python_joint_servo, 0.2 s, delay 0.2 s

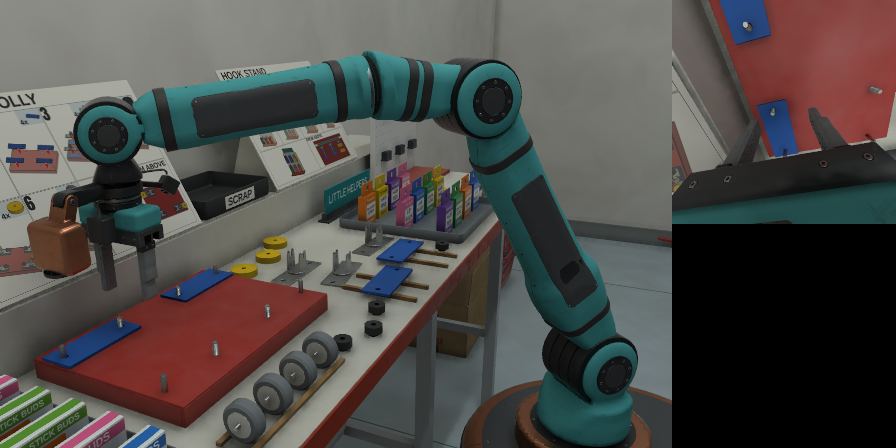R joints -44 24 72 0 84 -44, 666 581 101, 0 0 -100, -100 3 0, 67. Base. Camera 37 1196 447, 41 -86 -30, -90 -43 -2
arm.servo_j([-0.766, 0.421, 1.258, -0.003, 1.457, -0.777])
arm.gripper.move(0.067)
base.move(0.000, 0.000, 0.000)

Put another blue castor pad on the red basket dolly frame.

arm.servo_j([-0.708, 0.239, 1.515, -0.003, 1.384, -0.835])
arm.gripper.move(0.061)
